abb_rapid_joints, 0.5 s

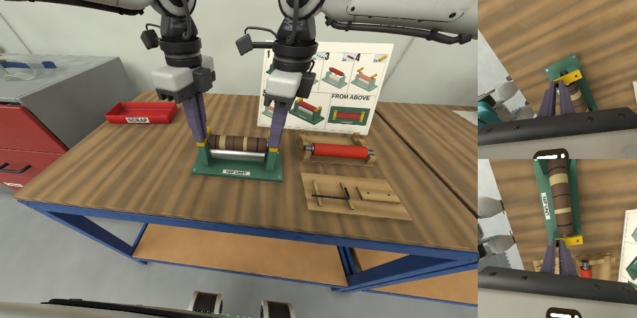R joints 117 17 -100 83 -64 91 -7, 467 -51 123, 0 0 -100, 95 -31 0, 9. L joints 133 25 -124 90 -51 81 121, 470 139 124, -1 0 -100, 95 -32 -1, 9. Torso joints 205. Base. Head 6 46. Camera 150 8 375, 69 7 -72, 10 -100 0
T_ROB_R: MoveAbsJ [117.2,17.1,-100.0,83.2,-64.1,91.5,-7.5], vmax, fine, tool0;
T_ROB_R: g_MoveTo 8.6;
T_ROB_L: MoveAbsJ [133.3,25.0,-123.7,89.9,-50.6,80.8,121.4], vmax, fine, tool0;
T_ROB_L: g_MoveTo 8.7;
Set_torso [205.0];
Set_base [0.0,0.0,0.0];
Set_head [5.6,45.7];

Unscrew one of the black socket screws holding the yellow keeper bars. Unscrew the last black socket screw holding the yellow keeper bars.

T_ROB_R: MoveAbsJ [114.8,17.3,-96.7,82.9,-66.7,93.6,-35.0], vmax, fine, tool0;
T_ROB_R: g_MoveTo 23.6;
T_ROB_L: MoveAbsJ [136.0,22.9,-128.1,89.7,-47.3,78.7,147.7], vmax, fine, tool0;
T_ROB_L: g_MoveTo 23.6;
